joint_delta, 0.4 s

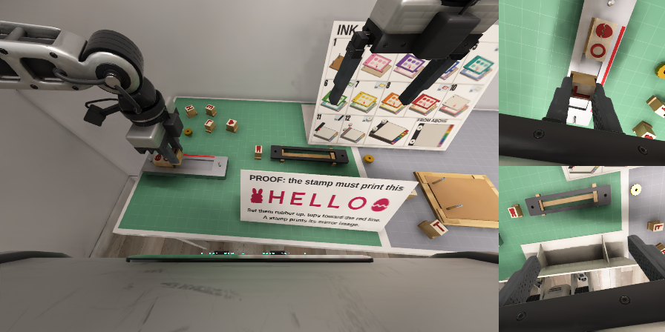R joints 90 51 -61 119 -74 115 -108, 349 -202 245, 0 0 -100, 0 -100 0, 110. L joints 106 52 -112 127 -88 77 -19, 343 181 89, 0 0 -100, 100 -5 0, 25. Torso joints 422. Base. Head 0 59. Camera 108 0 419, 52 0 -86, 0 -100 0

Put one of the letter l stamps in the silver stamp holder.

L463504481470459474451495 B500500500
